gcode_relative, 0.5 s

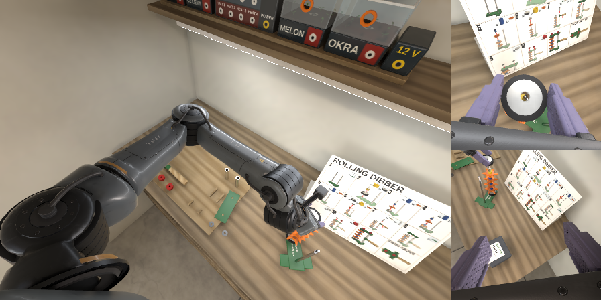R 542 -398 553, 30 66 -69, 94 -10 32, 94. L 532 85 256, 69 -16 -71, -23 -97 0, 56. Base. Camera 200 63 839, 32 52 -79, 85 -53 0

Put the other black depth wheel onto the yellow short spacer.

T2 G91 G1 X8.9 Y-10.0 Z-2.5 A0.0 B0.0 C0.0 S43.5
